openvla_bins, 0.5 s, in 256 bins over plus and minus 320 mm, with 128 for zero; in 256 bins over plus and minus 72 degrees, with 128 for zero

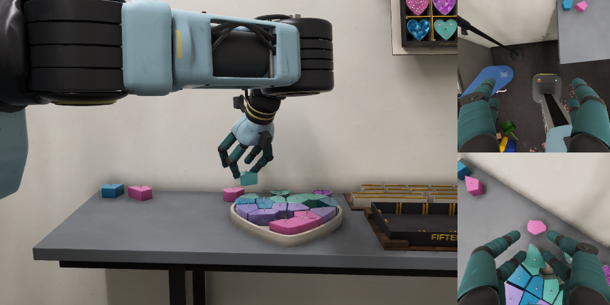R 27 29 1055, -24 75 61, 87 -12 49, 39, tips 19 -28 131, 19 28 131, -19 21 131, -19 -20 131. L -518 -183 769, 5 91 40, 98 3 -19, 112, tips 19 66 131, 19 -66 131, -19 -66 131, -19 66 131. Base. Camera 1197, -1 -98 -22

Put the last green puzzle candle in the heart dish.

137 131 125 128 125 128 90 128 128 128 128 128 128 128 128 128 128 128 128 128 128 128 128 128 128 255 128 128 128 128 128 128 128 128 128 128 128 128 128 128 128
